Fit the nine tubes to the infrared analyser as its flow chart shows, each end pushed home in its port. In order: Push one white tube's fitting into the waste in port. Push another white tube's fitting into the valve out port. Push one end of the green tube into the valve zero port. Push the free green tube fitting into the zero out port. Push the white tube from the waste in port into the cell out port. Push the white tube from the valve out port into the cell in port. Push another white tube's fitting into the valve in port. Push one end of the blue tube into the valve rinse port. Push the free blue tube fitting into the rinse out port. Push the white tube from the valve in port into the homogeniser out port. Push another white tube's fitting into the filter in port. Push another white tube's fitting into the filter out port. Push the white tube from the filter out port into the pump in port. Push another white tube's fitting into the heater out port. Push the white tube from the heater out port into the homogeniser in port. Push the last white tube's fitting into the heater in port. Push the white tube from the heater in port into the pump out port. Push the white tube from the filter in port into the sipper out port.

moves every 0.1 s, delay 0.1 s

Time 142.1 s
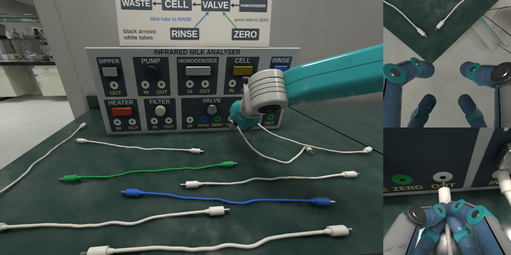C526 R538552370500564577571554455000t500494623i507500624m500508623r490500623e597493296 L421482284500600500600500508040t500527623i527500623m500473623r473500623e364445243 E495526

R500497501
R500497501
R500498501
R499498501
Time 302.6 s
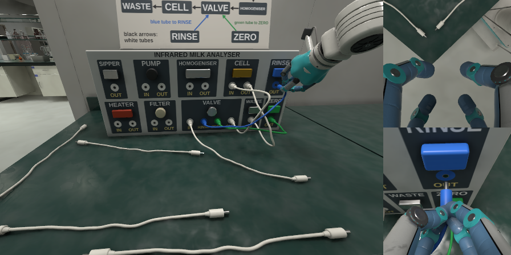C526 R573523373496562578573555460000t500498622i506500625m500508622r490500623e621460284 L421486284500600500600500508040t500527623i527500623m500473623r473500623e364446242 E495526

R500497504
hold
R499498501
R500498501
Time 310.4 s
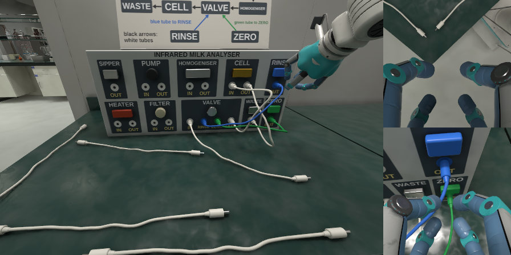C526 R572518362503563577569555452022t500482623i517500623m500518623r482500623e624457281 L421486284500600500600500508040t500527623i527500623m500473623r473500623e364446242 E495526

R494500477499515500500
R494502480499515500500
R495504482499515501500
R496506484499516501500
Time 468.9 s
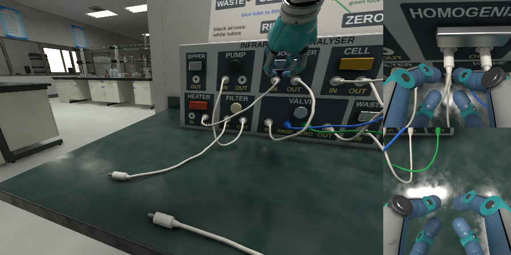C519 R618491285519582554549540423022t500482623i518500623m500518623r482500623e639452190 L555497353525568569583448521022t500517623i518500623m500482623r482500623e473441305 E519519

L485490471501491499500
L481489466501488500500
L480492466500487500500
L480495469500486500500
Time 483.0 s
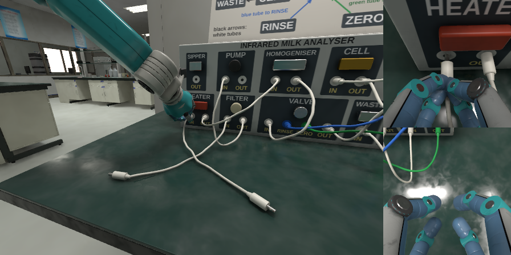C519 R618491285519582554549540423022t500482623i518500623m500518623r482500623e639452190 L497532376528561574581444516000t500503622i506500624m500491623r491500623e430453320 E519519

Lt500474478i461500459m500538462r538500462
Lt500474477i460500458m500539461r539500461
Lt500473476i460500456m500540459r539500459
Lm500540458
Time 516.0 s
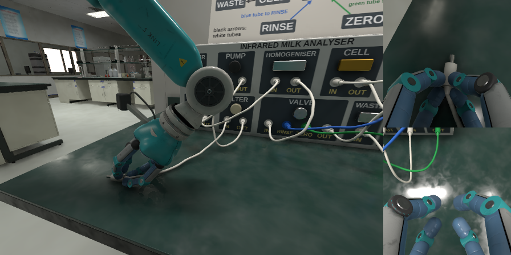C519 R618493285519582554549540423022t500482623i518500623m500518623r482500623e639452190 L470544314429571500450450571009t500510623i511500623m500488624r487500624e456455317 E519519

Lt500495500i495500500r500500499
Lt500499500i494500500
L500499499t500501500i493500501
L500500499t500499499i492500501
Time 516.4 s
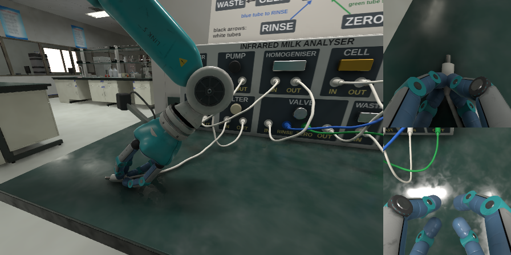C519 R618493285519582554549540423022t500482623i518500623m500518623r482500623e639452190 L470544314429571500450450571008t500508624i508500625m500487623r487500623e456455317 E519519

Lt500491496i489500493m500510496r510500496
Li489500491
Lr510500495
hold
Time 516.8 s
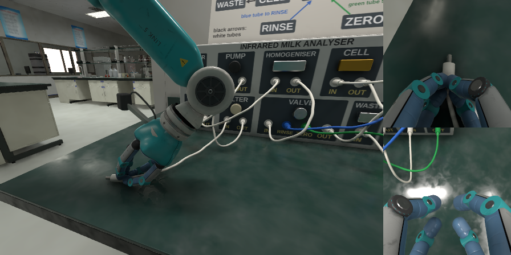C519 R618493285519582554549540423022t500482623i518500623m500518623r482500623e639452190 L470544314429571500451450571002t500506623i507500625m500490622r488500623e456455317 E519519

hold
hold
hold
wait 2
L500495499
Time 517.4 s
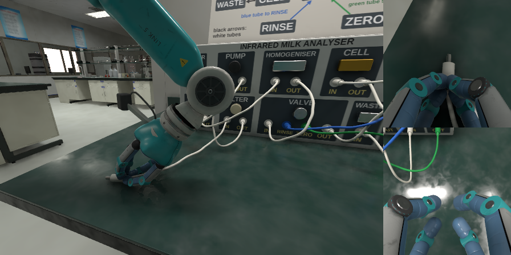C519 R618493285519582554549540423022t500482623i518500623m500518623r482500623e639452190 L470544314429571500451450571002t500506623i507500624m500490622r489500623e456455317 E519519

L500490499
L501485501t500493496i488500493m500507496
L503482502501501500500t500492496i487500492m500509495r510500495
L506481506501502500500t500491495i486500491m500510494r511500494
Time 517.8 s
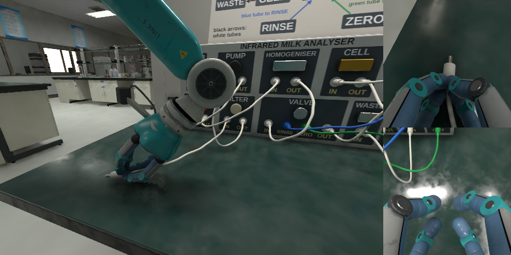C519 R618493285519582554549540423022t500482623i518500623m500518623r482500623e639452190 L471540314430571501450450571001t500505623i507500624m500490622r489500623e455452316 E519519

L508483511500503500500i485500491m500511494r513500494
L509485513500504500500t500490494i483500490m500512493r514500493
L509486513501506500500t500489494i482500489m500514492r515500492
L509488512501506500500t500488493i481500488m500515491r516500490
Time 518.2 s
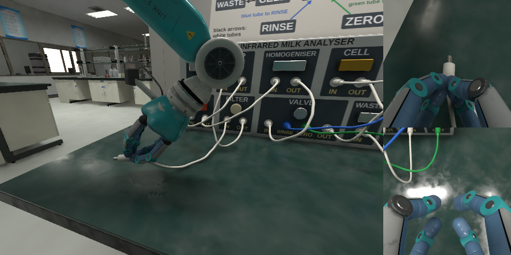C519 R618493285519582554549540423022t500482623i518500623m500518623r482500623e639452190 L474534318430571504454450573001t500505623i506500624m500490622r490500623e456449315 E519519

L508491510500505501500t500488492i480500486m500516490r517500489
L506493507500504500500t500487492i478500485m500517489r518500488
L504494504500503500500t500486491i477500484m500518488r519500487
L501495502500502500500i476500483m500519487r520500487
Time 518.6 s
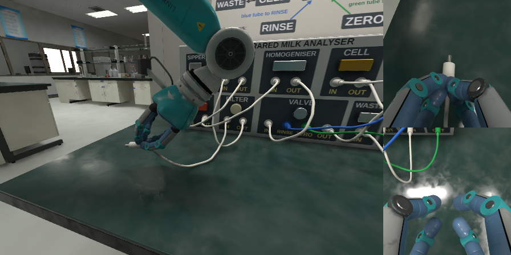C519 R618493285519582554549540423022t500482623i518500623m500518623r482500623e639452190 L478530323430571510460450577000t500504622i506500624m500491622r490500623e458448314 E519519

Lt500485490i475500482m500520486r521500486
Li474500481m500522485r523500485
Lt500484489i473500480m500523484r524500484
L500498499t500483488i472500478m500524483r525500482
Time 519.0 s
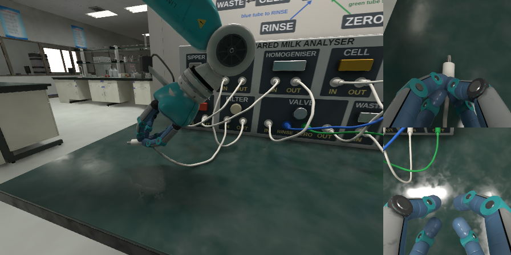C519 R618493285519582554549540423022t500482623i518500623m500518623r482500623e639452190 L478530324430571511461450577000t500503622i506500624m500491622r490500623e458447314 E519519

L500496501500503500500t500482487i471500477m500525482r526500481
L501492503501507500500i470500476m500526481r526500480
L501487505501511501500t500481486i469500474m500526479r527500479
L502484507500514501500i469500473m500527478r528500477
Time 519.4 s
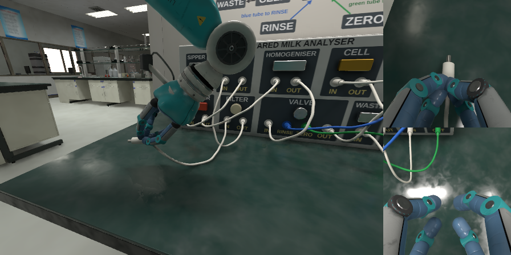C519 R618493285519582554549540423022t500482623i518500623m500518623r482500623e639452190 L478528325431571515465449579000t500503622i506500624m500491622r490500623e457446314 E519519

L502484508500516501500t500480485i468500472m500528477r529500477
L502484508501516501500t500479484i467500471r530500476
L502484508501515501500
L503485508501515501500
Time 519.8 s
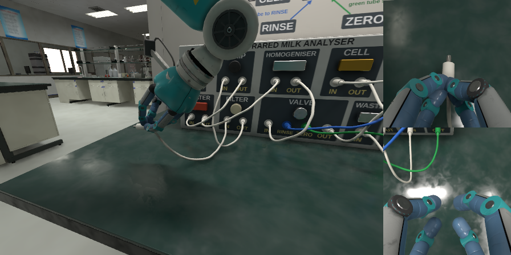C519 R618493285519582554549540423022t500482623i518500623m500518623r482500623e639452190 L479522329435569530485448584000t500503622i506500624m500491622r490500623e456441312 E519519

L504486509501516501500
L504486510500516501500
L504486509500515500500
L504487509501515500500
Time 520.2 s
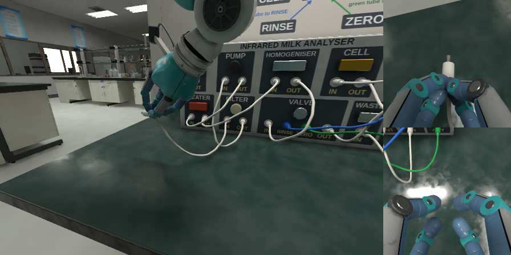C519 R618493285519582554549540423022t500482623i518500623m500518623r482500623e639452190 L481516333443568546506448585000t500503622i506500624m500491622r490500623e454436310 E519519

L504487510501516501500
L504489510501516501500
L504489510501515501500
L505488510501515501500
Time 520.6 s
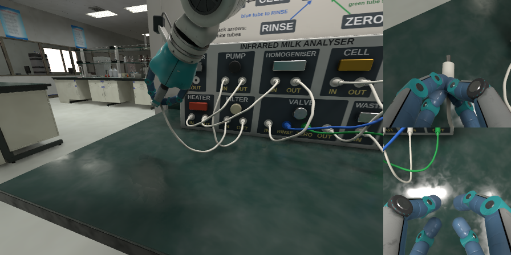C519 R618493285519582554549540423022t500482623i518500623m500518623r482500623e639452190 L484511339456567560528447580000t500503622i506500624m500491622r490500623e448431309 E519519

L505488510502516500500
L504489510502516500500e488491496
L504489510502515501500
L505488510502515501500
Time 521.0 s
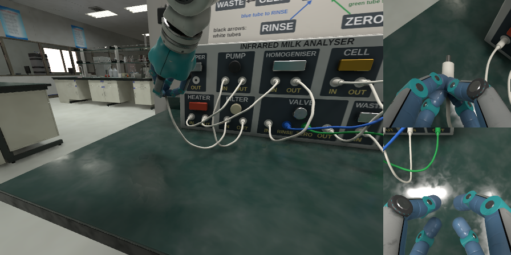C519 R618493285519582554549540423022t500482623i518500623m500518623r482500623e639452190 L486507343470565569545446571000t500503622i506500624m500491622r490500623e444428308 E519519

L506489510502515500500
L506490511502515500500
L506491512502516500500
L506492514502516500500
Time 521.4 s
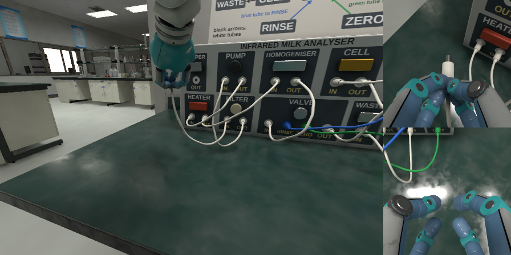C519 R618492285519582554549540423022t500482623i518500623m500518623r482500623e639452190 L489503349488563577562444555000t500503622i506500624m500491622r490500623e436426307 E519519

L505493515502515500500
L507494516502515501500e486500500
L509496517502514500500
L510498519502513500500
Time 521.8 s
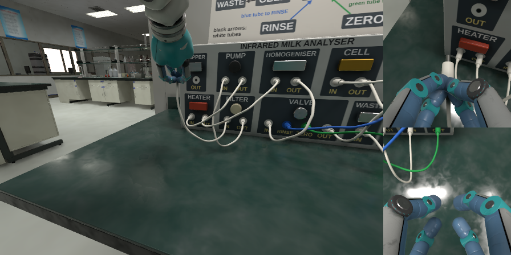C519 R618492285519582554549540423022t500482623i518500623m500518623r482500623e639452190 L492501355504561579572444540000t500503622i506500624m500491622r491500622e431426308 E519519

L510500524501512500500r529500476
L510500526501510499500e498508505
L510500524501507499500
L509500519501505500500
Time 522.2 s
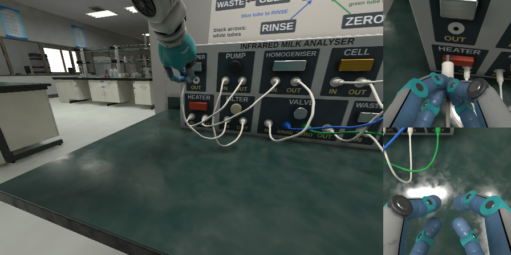C519 R618493285519582554549540423022t500482623i518500623m500518623r482500623e639452190 L497501365518559578578443526000t500503622i506500624m500491622r491500622e429429309 E519519

L506500514
L503500510
L502499504
hold
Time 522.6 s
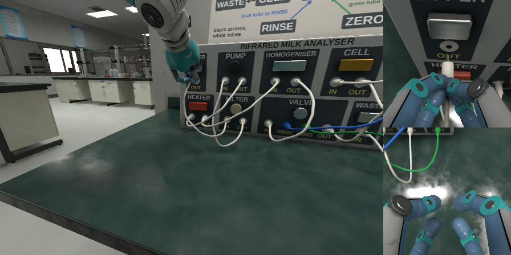C519 R618493285519582554549540423022t500482623i518500623m500518623r482500623e639452190 L500502372521559578579443522000t500503622i506500624m500491622r491500622e430432311 E519519

L500498499
hold
L499498500
L499498501499501500500
L499498503499502500500
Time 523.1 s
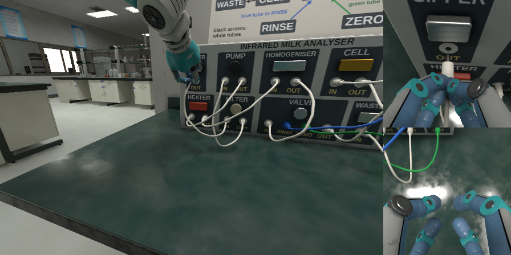C519 R618493285519582554549540423022t500482623i518500623m500518623r482500623e639452190 L500502373522559578579443522000t500503622i506500624m500491622r491500622e430433311 E519519

L499498504499503500500
L500498504499503501500
L500498503
L500498502499500500500
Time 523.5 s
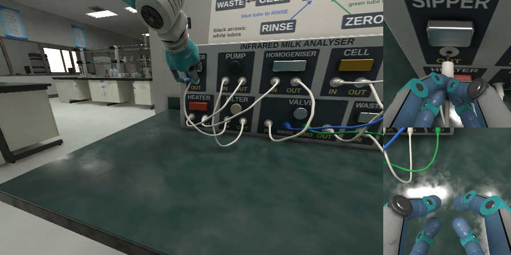C519 R618493285519582554549540423022t500482623i518500623m500518623r482500623e639452190 L500502375524561576580444520000t500503622i506500624m500491622r491500622e429433312 E519519

L500498501
L500498501
L501497501
Lt500478483i466500469m500530474r531500474
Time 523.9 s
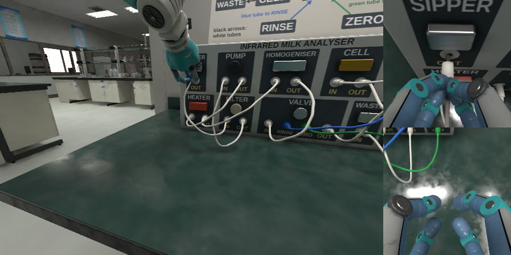C519 R618493285519582554549540423022t500482623i518500623m500518623r482500623e639452190 L500503375524561575580444520000t500503622i506500624m500491622r491500622e430433312 E519519

L501498502t500476480i463500464m500533470r534500470
L501498503t500474477i461500459m500536465r536500465
L501498504t500473475i460500456m500537463r537500462
R500499500 L500499500
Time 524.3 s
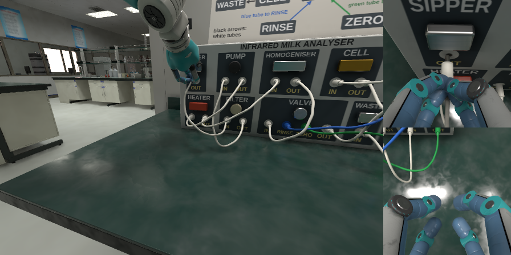C519 R618493285519582554549540423022t500482623i518500623m500518623r482500623e639452190 L501502375524561575580444520000t500503622i506500624m500491622r491500622e430433312 E519519

hold
hold
Lt500475477
hold
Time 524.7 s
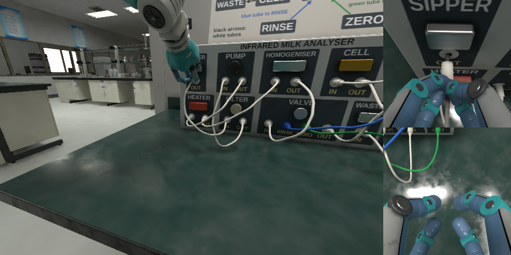C519 R618493285519582554549540423022t500482623i518500623m500518623r482500623e639452190 L501503375524561575580444520000t500501621i506500624m500491622r491500622e430433312 E519519

hold
L500497500
hold
L500497499
L501497499
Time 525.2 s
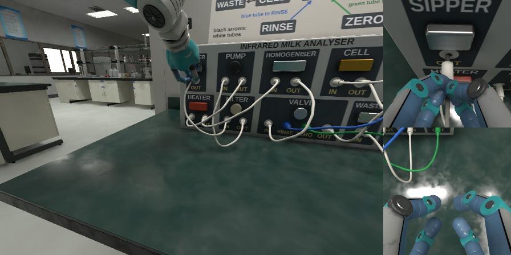C519 R618493285519582554549540423022t500482623i518500623m500518623r482500623e639452190 L501502375524561575580444520000t500501621i506500624m500491622r491500622e429433312 E519519

L502497499t500477480i462500461m500534467r535500467
L501497500t500482486i468500472m500528477r529500477
hold
L500498501t500480484i466500469m500530474r530500474
